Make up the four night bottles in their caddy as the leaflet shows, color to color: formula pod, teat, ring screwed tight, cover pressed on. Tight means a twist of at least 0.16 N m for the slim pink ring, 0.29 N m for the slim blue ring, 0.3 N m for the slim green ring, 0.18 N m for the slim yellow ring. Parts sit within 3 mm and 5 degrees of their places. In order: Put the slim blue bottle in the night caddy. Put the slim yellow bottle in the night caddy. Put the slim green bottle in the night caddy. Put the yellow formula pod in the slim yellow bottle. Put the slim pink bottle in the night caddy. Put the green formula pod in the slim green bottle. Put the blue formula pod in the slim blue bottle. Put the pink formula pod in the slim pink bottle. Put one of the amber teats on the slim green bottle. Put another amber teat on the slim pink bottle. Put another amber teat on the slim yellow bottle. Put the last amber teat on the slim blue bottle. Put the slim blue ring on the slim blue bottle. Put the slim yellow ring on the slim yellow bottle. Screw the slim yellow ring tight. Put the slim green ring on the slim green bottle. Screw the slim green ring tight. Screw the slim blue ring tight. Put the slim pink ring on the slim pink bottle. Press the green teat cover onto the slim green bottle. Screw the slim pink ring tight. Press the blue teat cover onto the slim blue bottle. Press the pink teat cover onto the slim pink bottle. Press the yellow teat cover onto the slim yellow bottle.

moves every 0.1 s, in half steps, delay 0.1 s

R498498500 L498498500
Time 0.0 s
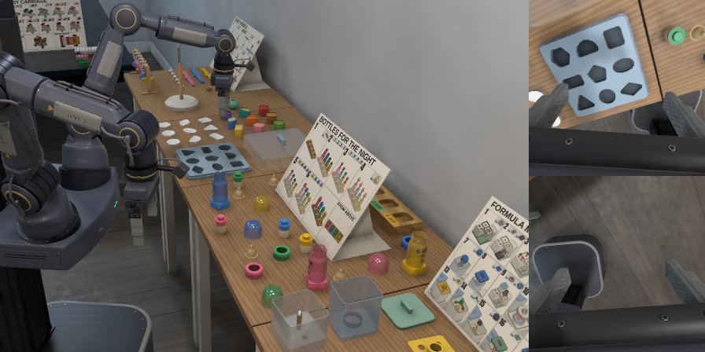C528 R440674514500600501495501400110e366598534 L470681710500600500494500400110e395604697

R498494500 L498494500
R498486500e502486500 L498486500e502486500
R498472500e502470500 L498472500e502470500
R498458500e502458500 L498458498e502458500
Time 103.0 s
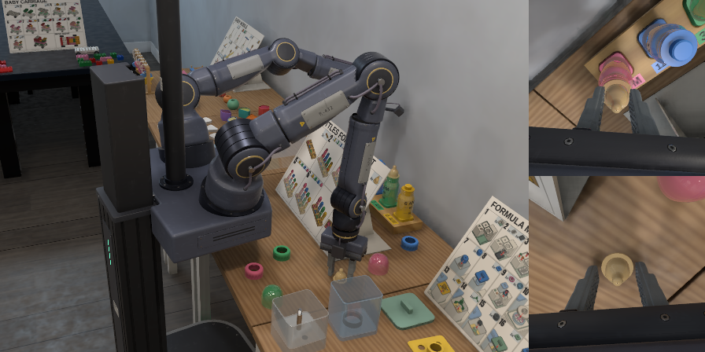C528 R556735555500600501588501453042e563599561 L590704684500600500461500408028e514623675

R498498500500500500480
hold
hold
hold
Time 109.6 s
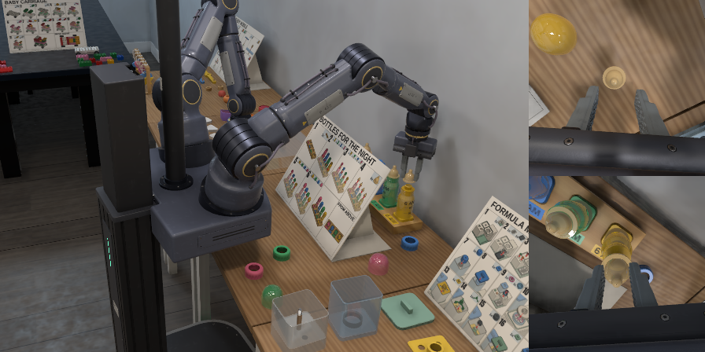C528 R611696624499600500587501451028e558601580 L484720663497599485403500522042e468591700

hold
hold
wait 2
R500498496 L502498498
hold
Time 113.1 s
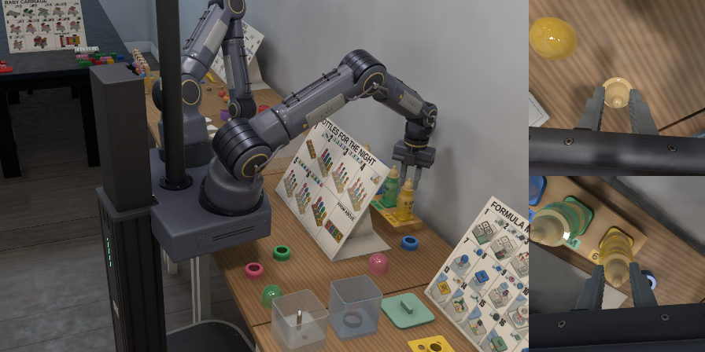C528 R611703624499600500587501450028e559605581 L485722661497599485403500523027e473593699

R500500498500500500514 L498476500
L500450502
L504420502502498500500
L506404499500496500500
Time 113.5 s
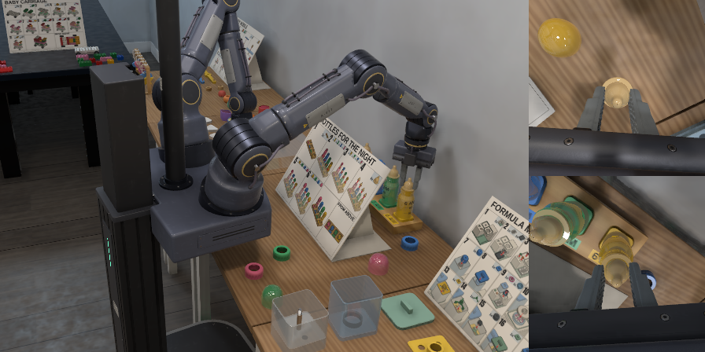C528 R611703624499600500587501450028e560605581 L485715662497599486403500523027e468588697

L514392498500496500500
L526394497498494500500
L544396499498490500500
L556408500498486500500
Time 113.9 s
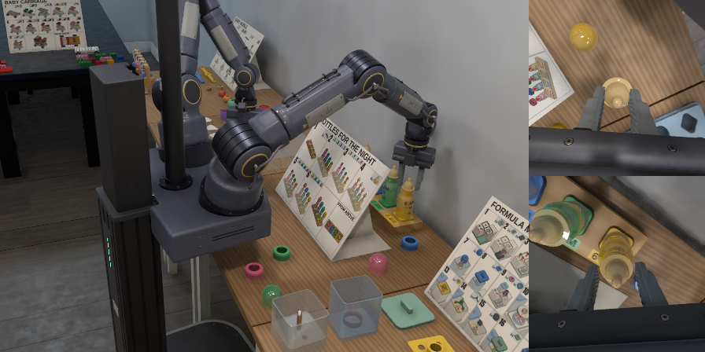C528 R611704624499600500587501450042e560605581 L490693662498599486402501519027e448573688

R498492498 L577424502500480500500
R496482498 L591444502500476500500
R498464498500498498500 L601460501500474500500
R499450494502492498506 L603468501500472500500
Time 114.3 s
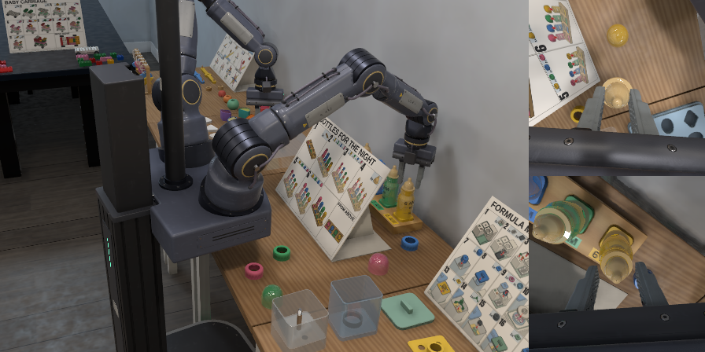C528 R611701624499600500587501450042e559604581 L507678662500599485400500504027e446570683

R502450478506470497500 L605468501500472500500
R504464459512446497512 L607464500500472500500
R508484449514432496500 L609462502500472500500
R508500445516428498510 L611464506500472498500
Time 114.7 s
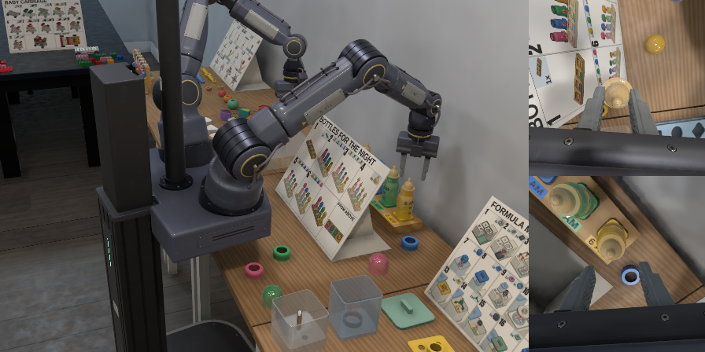C528 R612693618501600506597501476054e558597573 L529671663502599485401500484027e459574686

R504514449514428500500 L609468506502474498500
R502518449514428502500 L609468504502474500500e576534494
R502524445517426504500 L609466500500472500500
R502532443515428504505 L607464500500472498500
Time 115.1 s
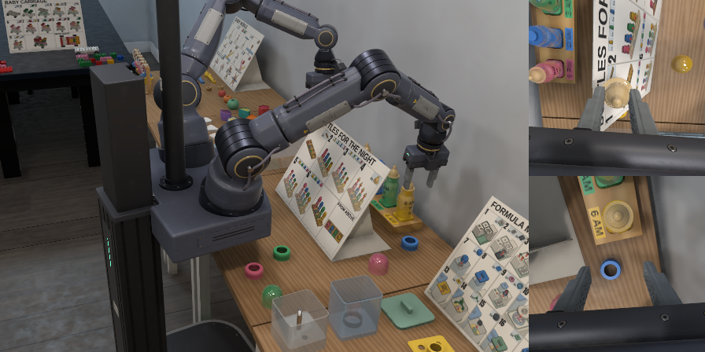C528 R613696607494599516596501529060e562598558 L553664664505599486406499465027e475580685

R498548444513428507500 L605462501502474498500
R496564448511432509500 L605466502502474498500
R500574460509448507500 L603472505500472498500
R501576474507466505500 L599486507500472498500
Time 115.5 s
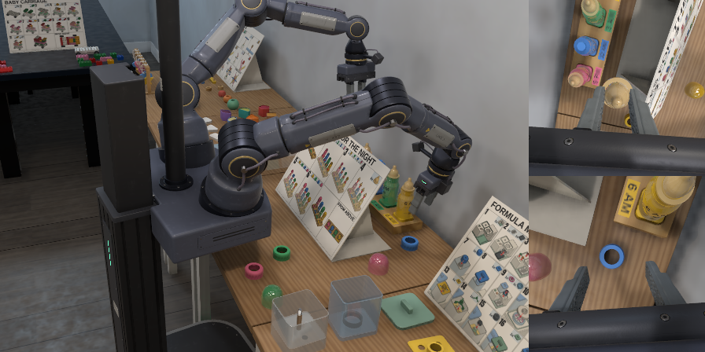C528 R614708596480596519570501571065e568610547 L576657664508599487415500447027e491588679

R498564486502482502500 L583522505502478498500
R497548494500494500500 L565562503502482498500
R498524500 L546588501500486498500
R498508500 L532596500500492498500
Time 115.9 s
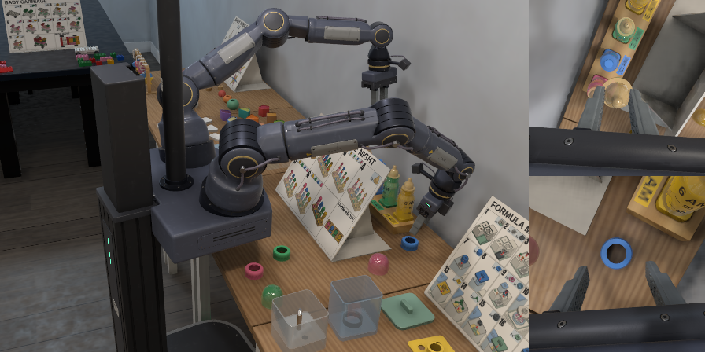C528 R614720593476595518561501579065e572621546 L593664664509599489425500434027e507601671

L518596500500496498500
L508592501500496498500
L502590504
L502582504
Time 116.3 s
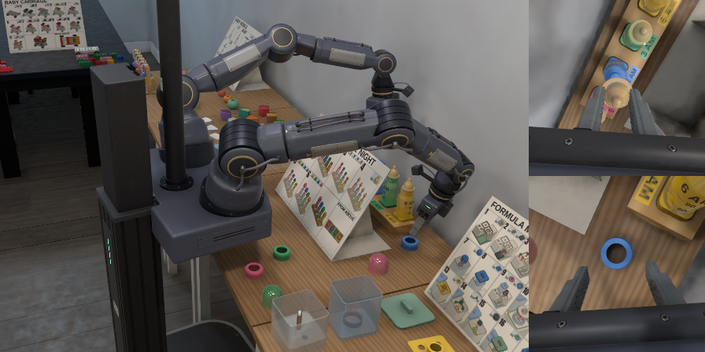C528 R614721593476595518561501579065e572622546 L597684664510599489427500431027e513612670

L500566502
L498546498
L496522498
hold
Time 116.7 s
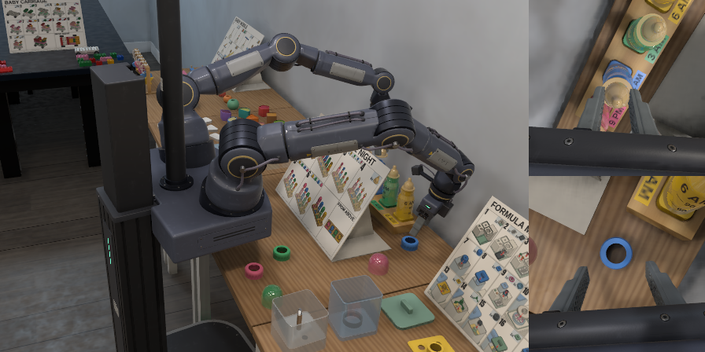C528 R614721593476595518561501579065e572622546 L598697664510599489427500431027e515618671

hold
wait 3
R496498502 L496496500
hold
hold
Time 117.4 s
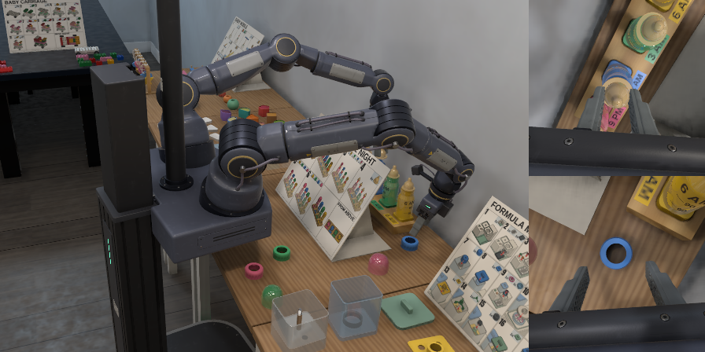C528 R614721593476595518561501579065e572622547 L598697664511599489427500431027e515619671

hold
R490518503 L492510501
R485540506 L488520501
R483554508 L490524503
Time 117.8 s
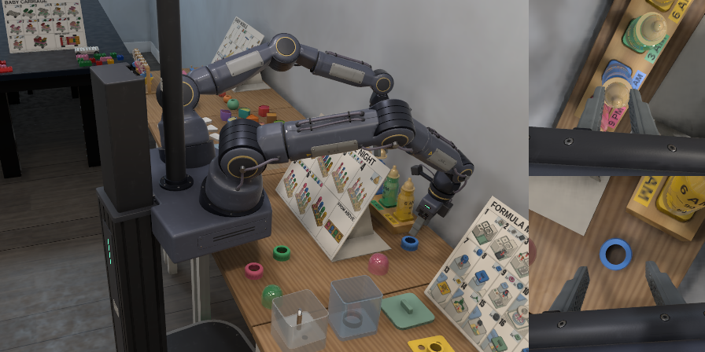C528 R614722593476596518561500579065e572623547 L597698664511599489427500431027e515619671

R485552510 L496520502
R485548508 L498520500
R487536506 L496518500
R492520503 L496514500
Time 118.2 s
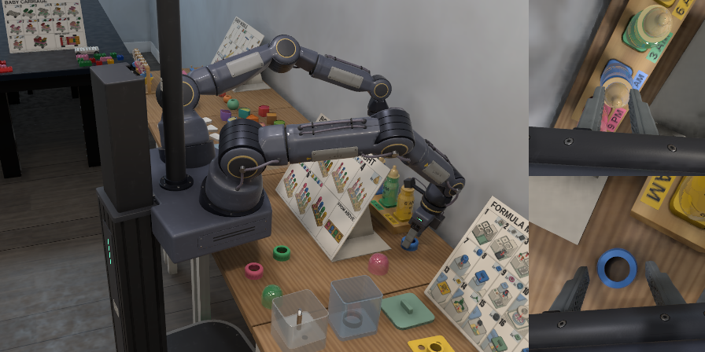C528 R611733595476595518561501579065e574629549 L597703664511599489427500431027e515620672

hold
hold
R498496500500498500476
hold
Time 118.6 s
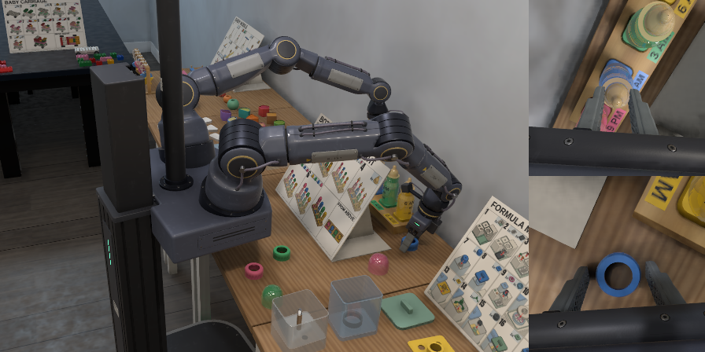C528 R610736595476595518561501579065e574631549 L596704664511599489427500431027e515621672

hold
hold
hold
hold
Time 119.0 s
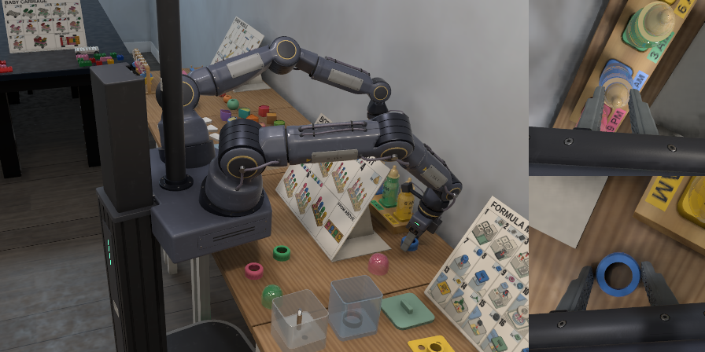C528 R610736595476595518561501580049e574631549 L596704664511599489427500431027e515621672

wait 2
R498498500500500500492
R498490502
R498480502
R498458502
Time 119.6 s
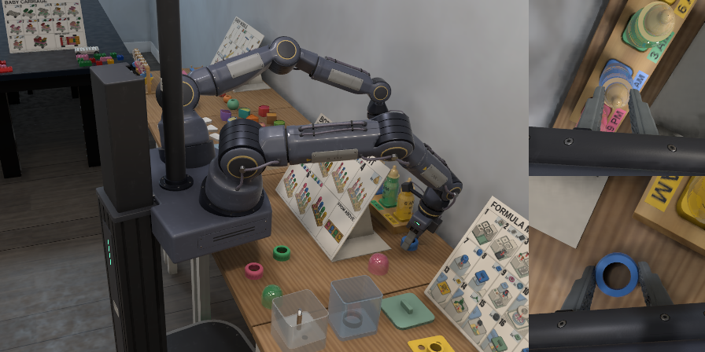C528 R610735596476595518561501580048e574631549 L596704664511599489427500431027e515621672

R498442500
R498442500
R496456500500500500500
R496472500
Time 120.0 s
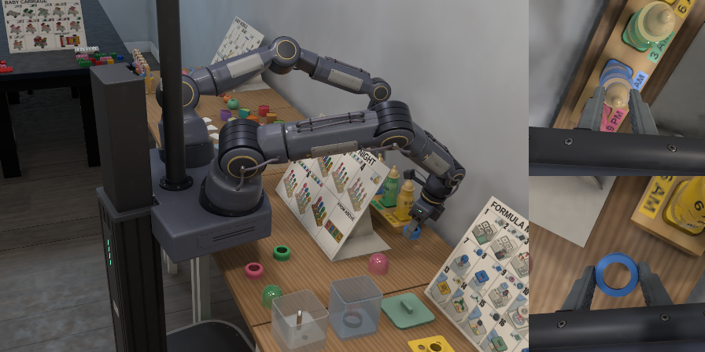C528 R610725596476595518561501579048e572623548 L596704664511599489427500431027e515621672

hold
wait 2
L498502500500500500514
hold
hold
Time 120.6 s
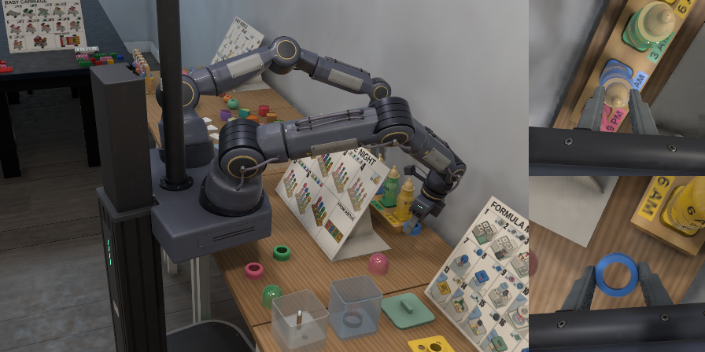C528 R610722596476595518561500579048e572621547 L597704664511599489427500431027e515621672

hold
hold
hold
L496492498
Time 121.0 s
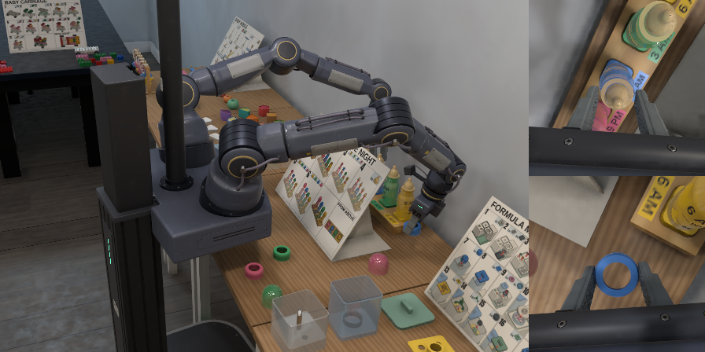C528 R610722596476595518561500579048e572621547 L597705664510599489427500431041e516622672

L496486498
R498484500 L498472500
R498460502 L498458500
R497430506500502500500 L494438501e492478503
